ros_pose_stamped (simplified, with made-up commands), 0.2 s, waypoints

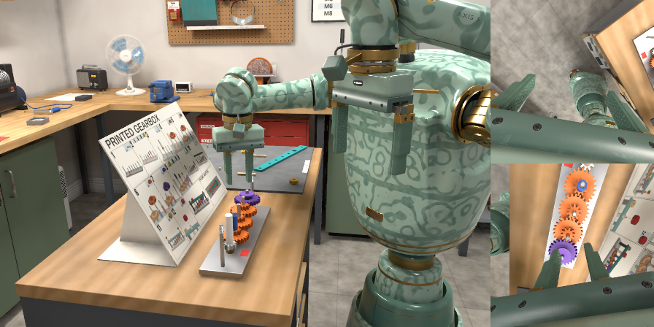R 491 -102 134, 1 0 -100, 98 -21 1, 37. L 486 305 295, 0 0 -100, 0 -100 0, 110. Base. Camera 932 771 490, -44 -84 -31, -88 47 -3
right_pose: {position: {x: 0.4909, y: -0.1021, z: 0.1338}, orientation: {x: 0.779, y: 0.627, z: 0.004, w: 0.002}}
right_gripper: {position: 0.0367}
left_pose: {position: {x: 0.4858, y: 0.3051, z: 0.2948}, orientation: {x: 1.000, y: 0.000, z: -0.001, w: 0.001}}
left_gripper: {position: 0.1100}
base: {forward: 0.0000, left: 0.0000, turn_left: 0.000}

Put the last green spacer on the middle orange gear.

right_pose: {position: {x: 0.4584, y: -0.1488, z: 0.1333}, orientation: {x: 0.792, y: 0.610, z: -0.003, w: -0.004}}
left_pose: {position: {x: 0.4858, y: 0.3049, z: 0.2949}, orientation: {x: 1.000, y: 0.000, z: 0.000, w: 0.000}}
